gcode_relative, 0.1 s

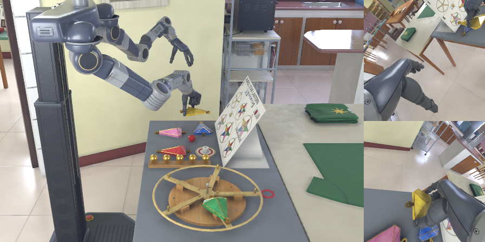R 464 254 869, 0 0 -100, 48 88 -1, 52, tips 15 0 125, 15 90 126, 6 44 63, -10 42 56, -22 41 51. L 423 631 998, -1 0 -100, -90 43 1, 96, tips 15 12 123, 21 -106 124, 4 -106 125, -13 -107 122, -28 -104 102. Base. Camera 404 -1539 1650, 1 90 -43, 100 -1 1

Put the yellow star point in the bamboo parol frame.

T1 G91 G1 X-0.4 Y0.1 Z0.3 A0.0 B0.0 C0.0 S36.5
M100 (base) 15.5 0.0 0.0
